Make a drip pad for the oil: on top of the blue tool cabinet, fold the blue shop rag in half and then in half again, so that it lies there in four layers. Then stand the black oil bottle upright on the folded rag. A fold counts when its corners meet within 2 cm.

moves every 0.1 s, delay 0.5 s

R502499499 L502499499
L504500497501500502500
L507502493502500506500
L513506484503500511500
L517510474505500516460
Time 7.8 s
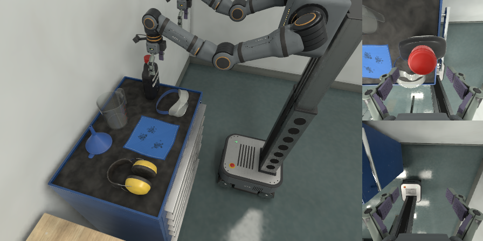C551 R506667570500600500529500596106e580637547 L475667466500600500529500596106e549637444

L515515460505501516460
L508520447504501513460
L501522437502502507460
L496522431500502502460
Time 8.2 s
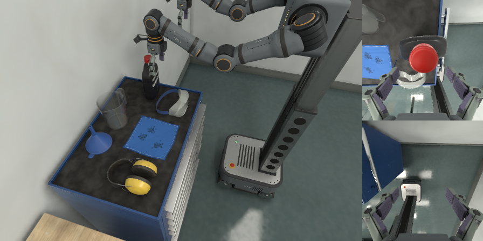C551 R506667570501600500529500596106e580637547 L476667465495600502529500596106e551642442

L495519428499501498461
L496515426498501495500
L498512426497500494500
L500510426497500493500
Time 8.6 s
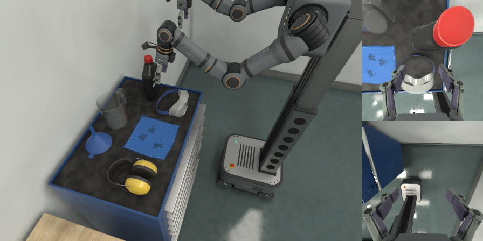C551 R507666570500600500529500596106e580637547 L479673451480598506530500595063e560656428

L500509426497500492500
R502499501 L501508425497500492500
L501508425497500492500
L502508426497500493500
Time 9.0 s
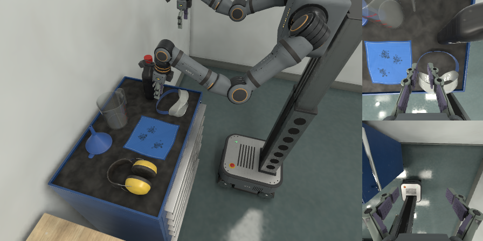C551 R506667570501600500529500596106e580637547 L477679428484598505532500595024e560654409

L502510429497500494500
L502514433498500495500
L501523444498500496500
L499533457
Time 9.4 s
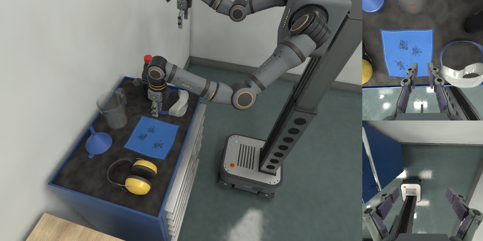C551 R506667570501600500529500596106e580637547 L476682405492600503532500595024e559648397

L497537472
L497534482
L498524490
hold
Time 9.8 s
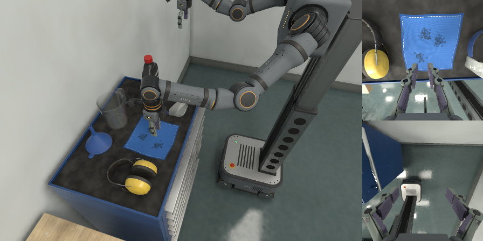C551 R506666570500600500529500596106e580637547 L476687383499600501532499595024e558641391

hold
hold
hold
hold
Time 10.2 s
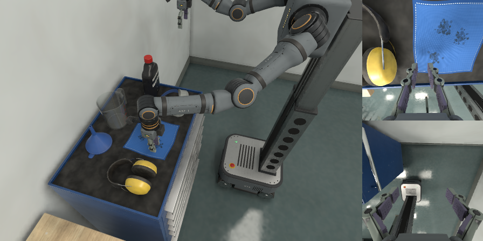C551 R506667570501600500529500596106e580637547 L475698375501600501532499595024e555638392

hold
hold
L503497502
hold
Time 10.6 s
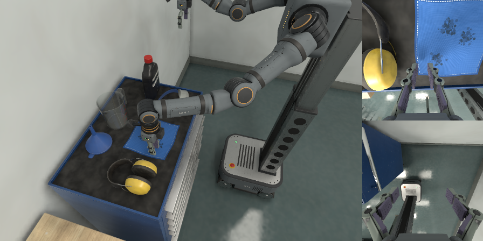C551 R507666570501600500529500596106e580637547 L475699374500600500532500595024e555638393

hold
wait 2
L498503498500499501500
L495508496501499503500
L494512495
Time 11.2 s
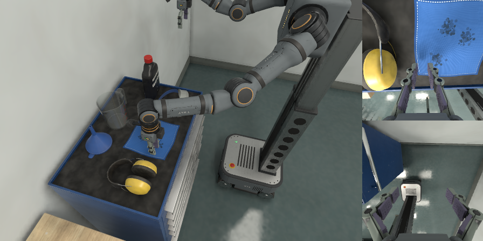C551 R506666570501600500529500596106e580637547 L475699374500600500532500595024e555639392

L496513497
L498509499
hold
hold
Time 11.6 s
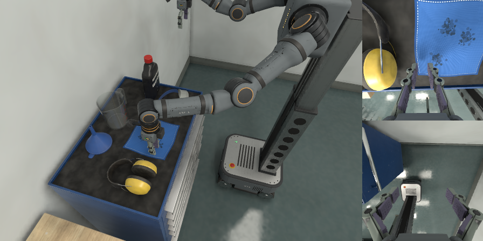C551 R506666570501600500529500596106e580637547 L474700374499600500531500595024e554638393

L503498501500500501500
L503498501
hold
hold
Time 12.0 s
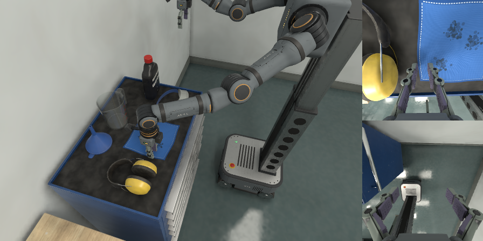C551 R506667570501600500529500596106e580637547 L472704373498600501531500595024e552636395

hold
hold
L504498501
hold
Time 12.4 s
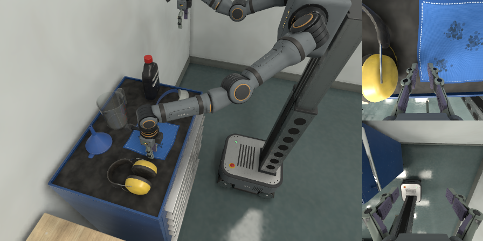C551 R506666570501600500529500596106e580637547 L472704373497600501531500595024e552636395

hold
R502499500
hold
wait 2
L502500501
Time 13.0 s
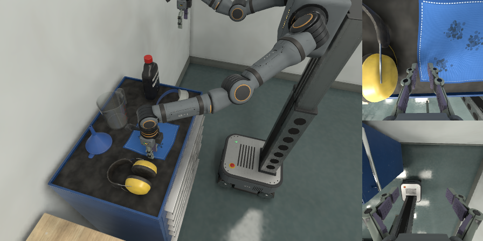C551 R506666570501600500529500596106e580637547 L472704373497600501531500595024e553637394

L502501501
L503502501
L503502501
L503502501
L503503501
L503503501
hold
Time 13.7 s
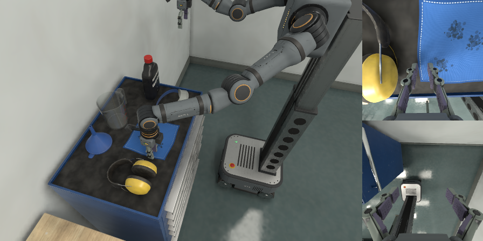C551 R506666570501600500529500596106e580637547 L472705373497600501531500595024e552636395

hold
hold
hold
L502500502
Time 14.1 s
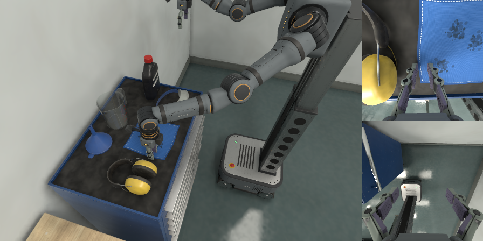C551 R506666570501600500529500596106e580637547 L472706373497600501531500595024e552636395

hold
L502501502
hold
L503501501
hold
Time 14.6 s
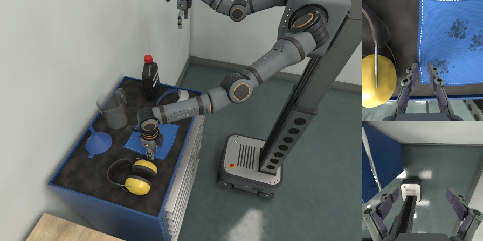C551 R506667570501600500529500596106e580637547 L472707373497600501531500595024e552636395

hold
hold
hold
L502501501500500500490
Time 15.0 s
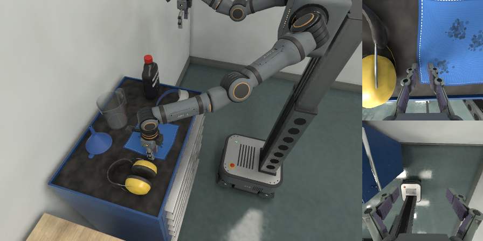C551 R507666570500600500529500596106e580637547 L472707373497600501531500595024e551635396

L502501501500500500490
L502501501499500500490
hold
L503501500499500501491
L503501500500500501493
L503501500500500500493
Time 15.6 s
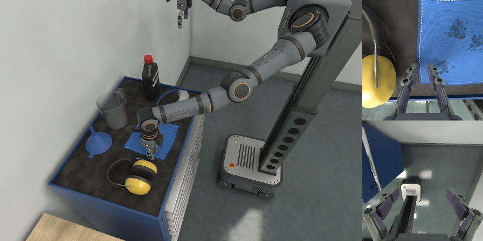C551 R507666570500600500529500596106e580637547 L472707373497600502531499595024e551635396

L503501500500500500493
hold
L502501500
hold
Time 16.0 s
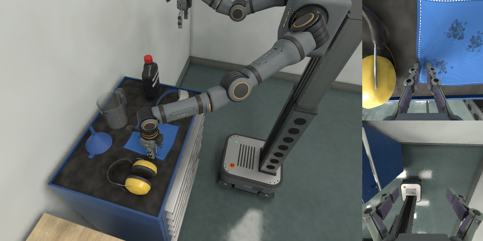C551 R507667570501600500529500596106e580637547 L472707373497600501531500595014e551636395

hold
hold
hold
hold
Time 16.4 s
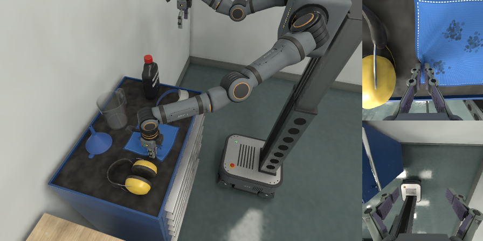C551 R507666570500600500529500596106e580637547 L472707373497600501531500595006e551635395

L503502501
hold
hold
L503501500
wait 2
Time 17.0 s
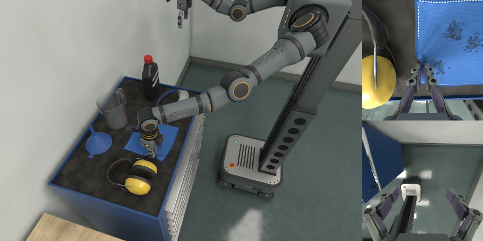C551 R507666570500600500529500596106e580637547 L472707373497600501531500595006e551635396

hold
L503502500
hold
L503501501
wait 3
L503502500
hold
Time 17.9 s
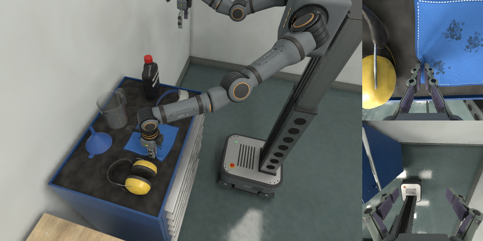C551 R507666570500600500529500596106e580637547 L472707373497600501531500595006e551635396

L503501500
hold
hold
hold
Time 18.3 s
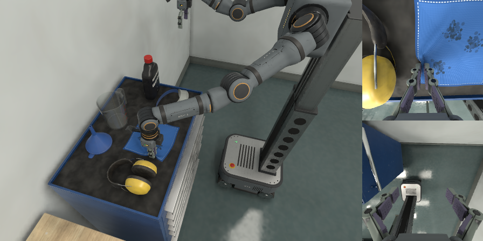C551 R507666570501600500529500596106e580637547 L472707373497600501531500595006e551635395

L503502501
hold
L503501501
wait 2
L503502500
hold
L503501500
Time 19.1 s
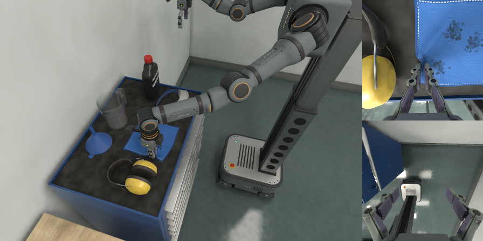C551 R507666570500600500529500596106e580637547 L472707373497600501531500595006e551635396

hold
hold
hold
hold
L503502501
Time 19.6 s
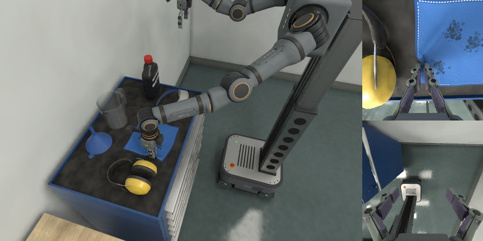C551 R507666570500600500529500596106e580637547 L472707373497600501531500595006e551635396

hold
L503501501
hold
hold
hold
L502499501
hold
hold
hold
L503498501
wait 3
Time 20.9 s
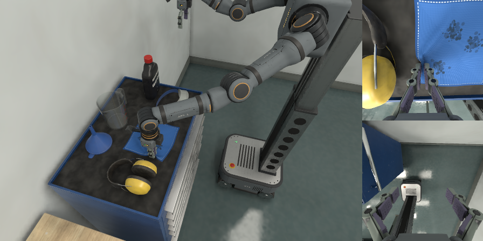C551 R506666570501600500529500596106e580637547 L472707373497600501531500595006e551635396

L503498501500500500503
hold
L502498501500500500495
hold
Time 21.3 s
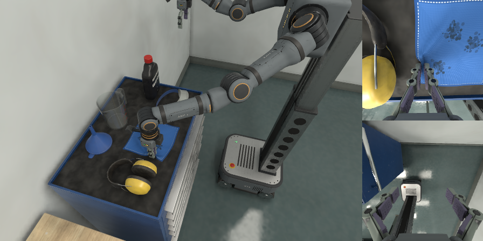C551 R506666570501600500529500596106e580637547 L472707373497600501531500595006e552636395

hold
hold
hold
hold
hold
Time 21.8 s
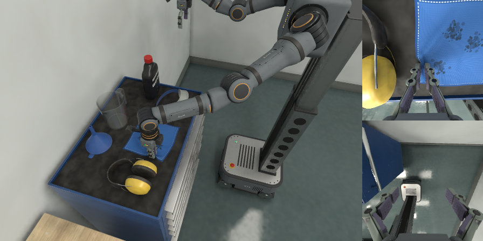C551 R506666570501600500529500596106e580637547 L472707373497600501531500595007e551635396

hold
L504492502497500501500
L505484505494500502500
L507471510491500503500
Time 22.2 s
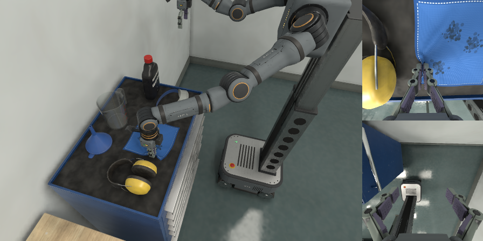C551 R506666570501600500529500596106e580637547 L472707373497600501531500595002e551635396

L509462518490500504500
L512458527490500503500
L514460534491500503500
L516467541492500502500
L516475544493500502500
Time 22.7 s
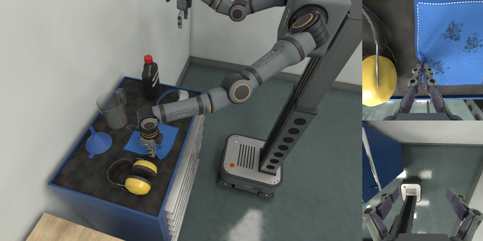C551 R506667570501600500529500596106e580637547 L472704373496600497531504595002e555640394

L515485541495499501500
L512491534496499500500
L508496522498499500500
L505497512
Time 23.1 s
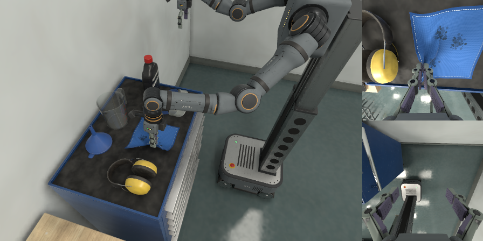C551 R507666570501600500529500596106e580637547 L475692381492599487531515594002e562647391

hold
hold
hold
hold
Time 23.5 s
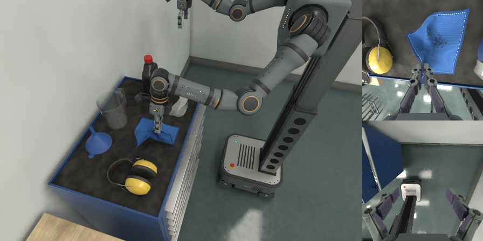C551 R506666570501600500529500596106e580637547 L479688393490598481530521593002e564652395

hold
hold
L501499500
hold
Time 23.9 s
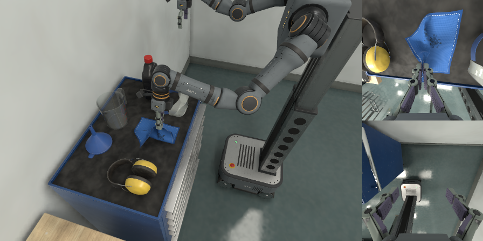C551 R506667570501600500529500596106e580637547 L480687395490598480530522593002e564652396

hold
L501499501
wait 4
L504500508499500501500
L507503516498500501500
L510510527496500501500
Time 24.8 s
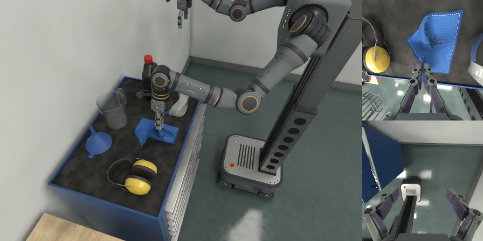C551 R506667570501600500529500596106e580637547 L480688395490598480530522593002e564652396

L512517535495500501500
L512526536495500501500
L511533532495500502500
L508534523495500502500
L506530514
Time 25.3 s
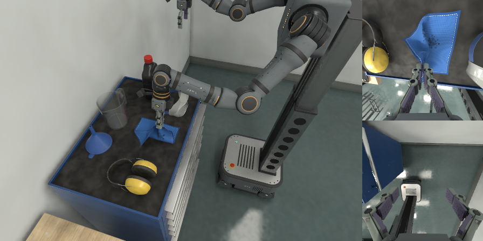C551 R506666569501600500529500596106e580637547 L481689399490597479530523592002e565654398

L504520507
L503510503499500501520
hold
hold
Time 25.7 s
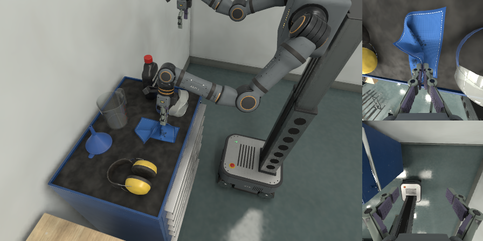C551 R506667570501600500529500596106e580637547 L484698409488596474530529591002e569661407

hold
hold
hold
L501497500
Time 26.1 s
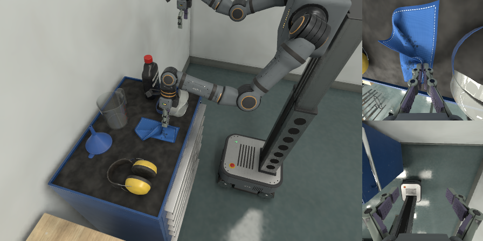C551 R506666570501600500529500596106e580637547 L485703410488595472529531590004e571663410

L501491501
L501483501
L499474500501498500500
L496469498503496500500
L489473493506491501500
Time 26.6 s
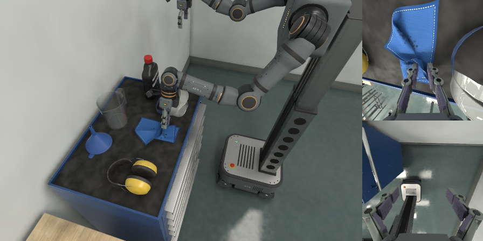C551 R506667570501600500529500596106e580637547 L485703411487595472529531590022e571663410

L484481489509487503500
L480490485510483503500
L477493483511482504500
L475494483512481504500
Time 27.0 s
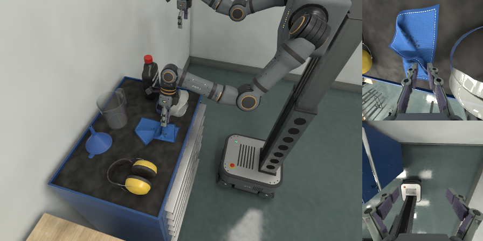C551 R506667570501600500529500596106e580637547 L484697411488595472528530591022e569661409

L475494483512481504500
L476494483512481504500
L476495483511482504500
L477498481510483504500
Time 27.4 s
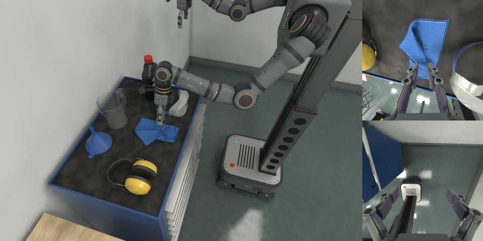C551 R506667570500600500529500596106e580637547 L478693407489597480513522597022e563656406

L478501480509486504500
L483505479506490503500
L488507481
L494506487
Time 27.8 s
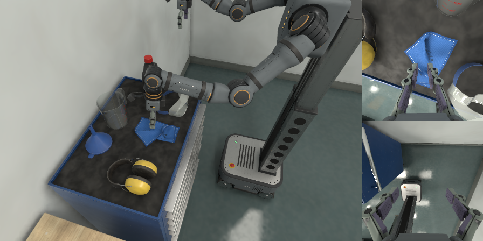C551 R506667570500600500529500596106e580637547 L470692401489599490492509599022e557648403

hold
hold
L502499500
hold
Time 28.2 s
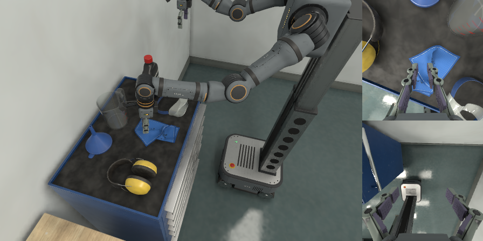C551 R506667570500600500529500596106e580637547 L463693395487599497479500598022e552642402

hold
hold
L502502496
L502506492500499500500
L503512485
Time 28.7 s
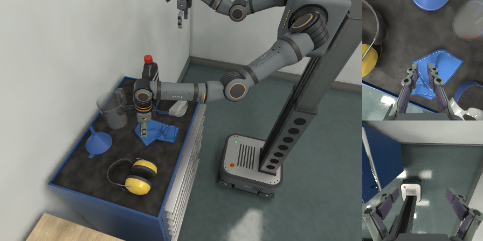C551 R506667570501600500529500596106e580637547 L462694393486599497479500598022e551641402

L503517482500498501500
L503520485
L503521490
L502518496
L502514500500500500500
